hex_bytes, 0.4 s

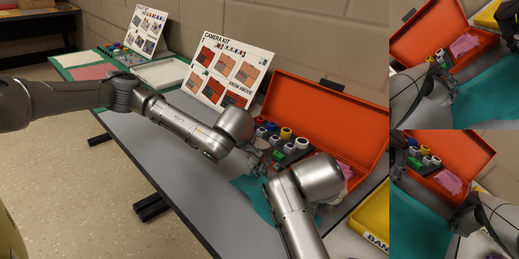R 307 558 448, 0 100 0, 79 0 61, 0, tips 17 39 135, 18 53 135, 7 48 67, -12 47 60. L 183 557 590, -3 100 -3, -79 -5 -61, 0, tips 19 -51 130, 26 -64 136, 2 -54 132, -11 -47 61. Base. Camera 585, 0 56 83, 100 0 0

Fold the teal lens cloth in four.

7FD774764800800800FF780080080080080080080080080080080080080789D70E63B7FB7FBFFF800800800800800800800800800800800800800800800
